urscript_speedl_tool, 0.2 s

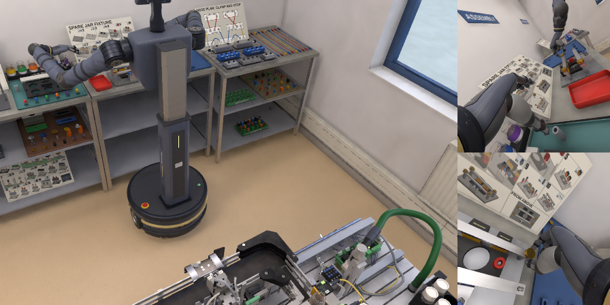R -475 1160 2211, 0 100 0, -41 0 91, 10, tips 15 29 124, 15 64 126, 6 45 69, -10 42 62, -22 41 56. L -853 1104 2039, 33 86 38, -56 50 -66, 96, tips 15 12 123, 21 -106 124, 4 -106 125, -13 -107 122, -28 -104 102. Base. Camera 1247, 5 65 76, 100 -8 0

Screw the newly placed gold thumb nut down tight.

speedl(in_tool([0.000, 0.000, 0.000, 0.00, 0.00, 0.00]), a=5) # right
rq_move(211) # right
set_thumb([0.000, -0.024, -0.001]) # right
set_index([0.003, 0.026, -0.001]) # right
set_middle([0.000, 0.000, 0.000]) # right
set_ring([0.000, 0.000, 0.000]) # right
set_little([0.000, 0.000, 0.000]) # right
speedl(in_tool([0.000, 0.000, 0.000, 0.00, 0.00, 0.00]), a=5) # left
rq_move(0) # left
set_thumb([0.000, 0.000, 0.000]) # left
set_index([0.000, 0.000, 0.000]) # left
set_middle([0.000, 0.000, 0.000]) # left
set_ring([0.000, 0.000, 0.000]) # left
set_little([0.000, 0.000, 0.000]) # left
set_base([0.000, 0.000, 0.00])
